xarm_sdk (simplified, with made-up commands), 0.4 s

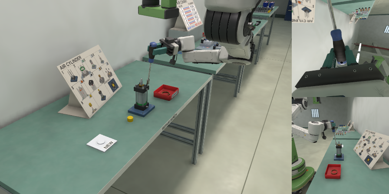R 782 -153 340, 13 99 -1, -97 13 -20, 32. Base. Camera -52 676 684, 65 -61 -45, -68 -73 1
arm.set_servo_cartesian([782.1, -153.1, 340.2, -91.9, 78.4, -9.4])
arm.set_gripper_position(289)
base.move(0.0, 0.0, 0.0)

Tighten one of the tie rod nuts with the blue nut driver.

arm.set_servo_cartesian([807.7, -153.4, 339.4, -101.3, 85.2, -24.2])
arm.set_gripper_position(0)
base.move(0.1, 0.1, 0.0)
